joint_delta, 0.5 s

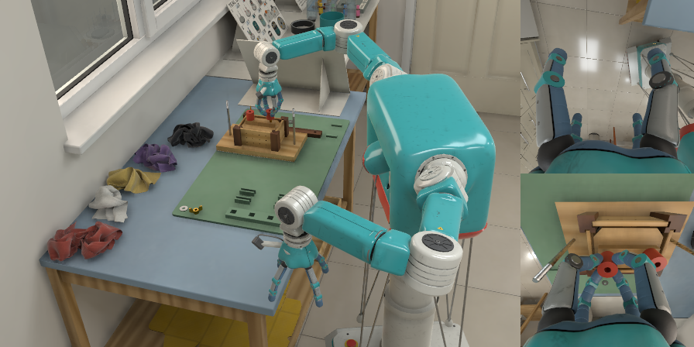R joints 39 93 -36 103 95 -89 90, 399 -502 156, 0 0 -100, 38 -93 0, 21, tips 0 -17 123, 18 0 123, 0 17 123, -17 0 123. L joints 66 92 -52 117 -77 93 -18, 384 397 217, 0 0 -100, 51 -86 0, 126, tips 0 73 123, 73 0 123, 0 -73 123, -73 0 123. Torso joints 403. Base. Camera 460 1419 1224, -1 -82 -57, -100 5 -6

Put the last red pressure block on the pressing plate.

R496498498499497505499485t500515492i481500490m500479489r518500490 B500500500
